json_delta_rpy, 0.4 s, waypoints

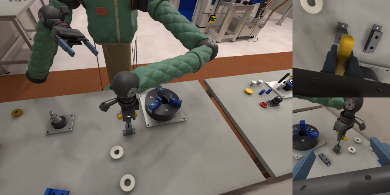R 620 -64 340, 67 65 -36, 74 -52 44, 110. L 817 98 135, 0 -1 -100, -99 -12 0, 17. Camera 1131 113 648, -64 12 -76, 11 99 6

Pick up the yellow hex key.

{"right": {"position": {"x": -0.1, "y": -0.1, "z": 0.1}, "rotation": {"roll": 0.0, "pitch": -0.1, "yaw": 0.0}}, "left": {"position": {"x": -9.6, "y": 7.5, "z": 68.9}, "rotation": {"roll": 0.1, "pitch": 0.0, "yaw": -6.0}, "grip": 0.00}}
